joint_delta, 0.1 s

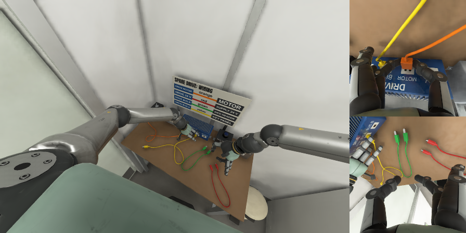R joints 94 41 -123 116 -39 -6 -77, 455 -96 184, 6 37 -93, -56 -75 -34, 29, tips 0 -24 145, 23 96 135, 0 23 146, -23 103 129. L joints 58 28 -89 74 -41 -26 13, 626 105 44, 36 -19 -91, 30 95 -8, 17, tips 0 17 143, 23 -79 145, 0 -18 146, -23 -80 144. Torso joints 911. Base. Camera 130 26 814, 61 23 -76, 35 -94 0

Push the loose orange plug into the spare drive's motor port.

R500500500500500500499500t500499500i500505496m500500500r500500500 L492513495513540501478485t500475488i500499500m500540476r500499500 B500500500
